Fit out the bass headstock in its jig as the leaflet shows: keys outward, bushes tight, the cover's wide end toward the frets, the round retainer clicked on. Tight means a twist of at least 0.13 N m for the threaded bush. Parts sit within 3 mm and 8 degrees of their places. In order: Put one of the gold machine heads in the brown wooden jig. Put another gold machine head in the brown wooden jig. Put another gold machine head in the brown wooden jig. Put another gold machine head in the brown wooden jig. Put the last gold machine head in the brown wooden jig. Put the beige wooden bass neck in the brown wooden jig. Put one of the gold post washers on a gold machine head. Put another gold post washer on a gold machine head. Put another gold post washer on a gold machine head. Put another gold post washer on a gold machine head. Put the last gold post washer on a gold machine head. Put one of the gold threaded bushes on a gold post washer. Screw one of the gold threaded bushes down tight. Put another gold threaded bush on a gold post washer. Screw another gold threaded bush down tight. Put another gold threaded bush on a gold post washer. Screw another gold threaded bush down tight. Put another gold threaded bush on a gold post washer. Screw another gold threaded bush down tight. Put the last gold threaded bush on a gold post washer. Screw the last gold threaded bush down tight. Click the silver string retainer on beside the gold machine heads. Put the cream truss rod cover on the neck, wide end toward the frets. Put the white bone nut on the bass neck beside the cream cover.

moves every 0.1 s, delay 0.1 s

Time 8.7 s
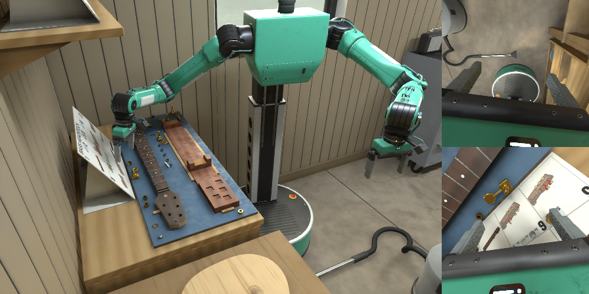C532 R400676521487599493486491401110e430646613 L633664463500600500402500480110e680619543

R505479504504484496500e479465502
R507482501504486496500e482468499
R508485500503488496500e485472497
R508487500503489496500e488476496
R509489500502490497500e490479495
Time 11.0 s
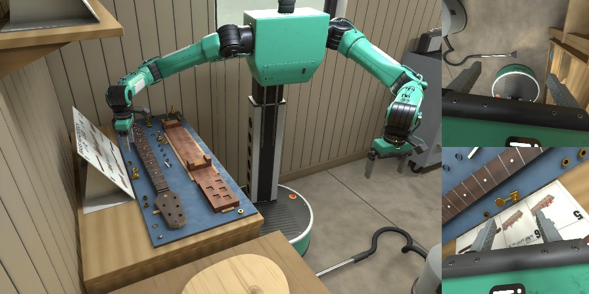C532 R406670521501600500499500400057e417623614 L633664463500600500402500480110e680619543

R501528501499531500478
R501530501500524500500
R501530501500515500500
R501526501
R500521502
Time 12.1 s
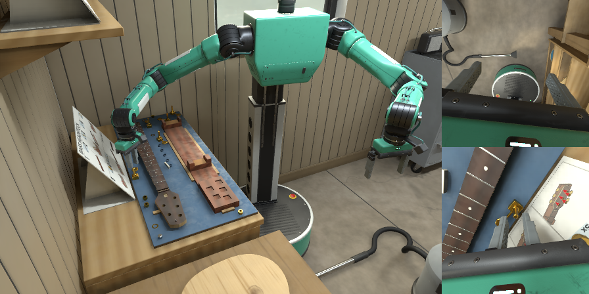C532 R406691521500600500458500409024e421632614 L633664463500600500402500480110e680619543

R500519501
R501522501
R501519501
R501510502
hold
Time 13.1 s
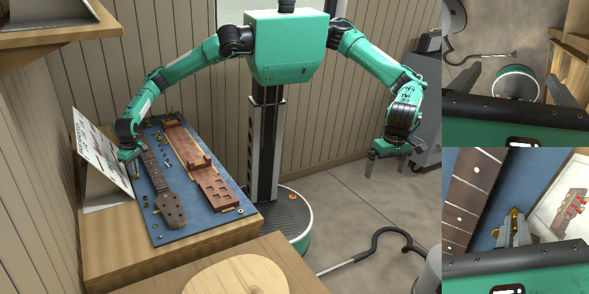C532 R406702521501600499457500410008e423635613 L633664463500600500402500480110e680619543

R500496501
R500486501
R501476501
R501473501
R501476502
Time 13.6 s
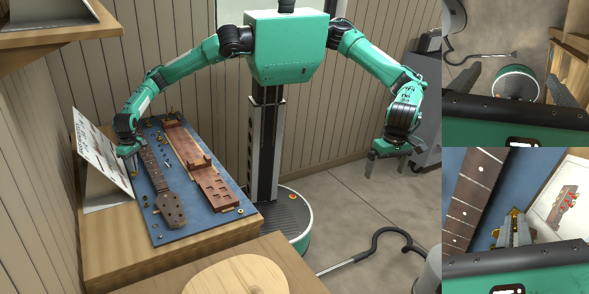C532 R406695521501600499457499410008e422633614 L633664463500600500402500480110e680619543

R501485502
hold
hold
hold
R501485501
R504471500500501500500
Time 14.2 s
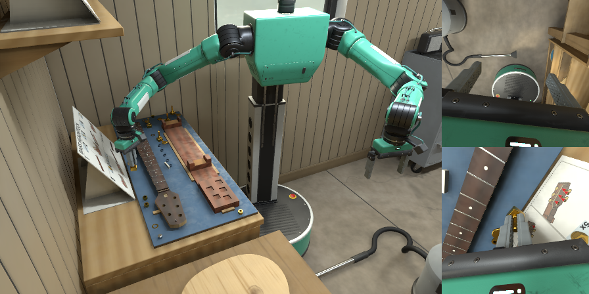C532 R406690522501600499457500410008e421632614 L633664463500600500402500480110e680619543

R517467497500507500500
R532471495501514500500
R548482491501521500500e500503489
R558493488500526500500e502507484
R563498487500528500500
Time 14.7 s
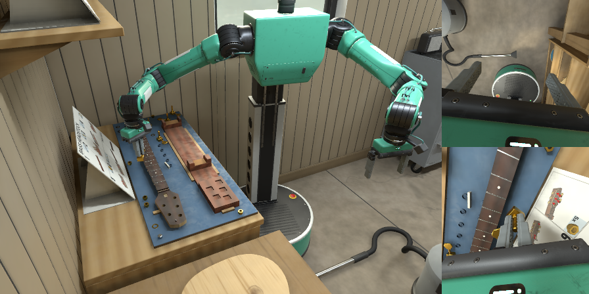C532 R419677519500600500440500420008e421631612 L633664463500600500402500480110e680619543

R564499487500528499500e503511476
R564499487500529499500e497499471
R564499487499529499500e498499467
R565499487499529499500e498497461
R566499487500529499500e502500455
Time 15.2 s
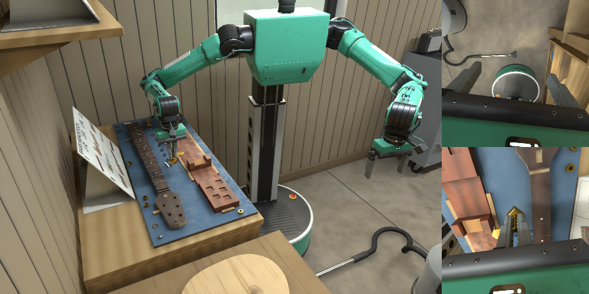C532 R453677512499600500407499462008e421634598 L633664463500600500402500480110e680619543

R564498487500528499500e506503453
R561499488499527498500e514509453
R555501490499525498500e517513458
R545505491500520499500e516510464
R531516494500514499500e512506476
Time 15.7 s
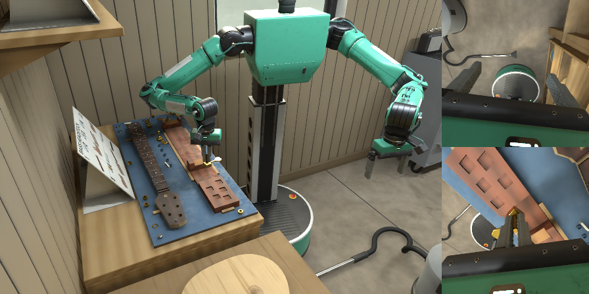C532 R486677505499600500401499513008e426636575 L633664463500600500402500480110e680619543

R517526498500507499500e509509492
R507527500
R502522501499501500500
R500513501
hold
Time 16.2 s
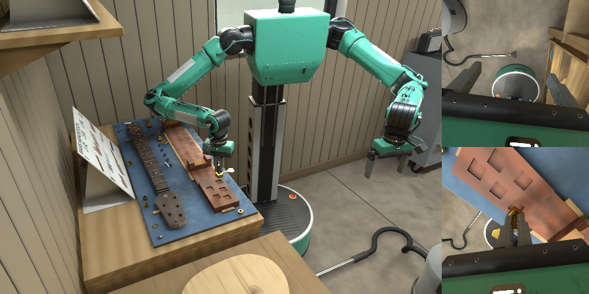C532 R495689504500600500404500527008e431640570 L633664463500600500402500480110e680619543

hold
hold
R500504501
R500510501500501500500
R500511501
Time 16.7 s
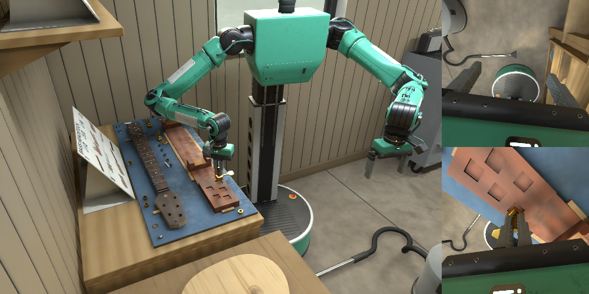C532 R495692504499600500404500527008e431641571 L633664463500600500402500480110e680619543

R501508501
R501507502
R501506502
R501504501
hold
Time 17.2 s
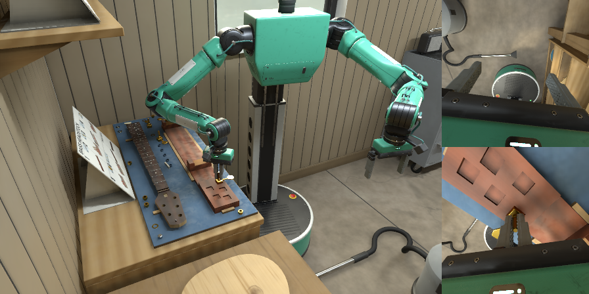C532 R495696504499600500404500528008e432643572 L633664463500600500402500480110e680619543

hold
R500501501500500500515
R500501501500500500514
hold
hold
R501491502
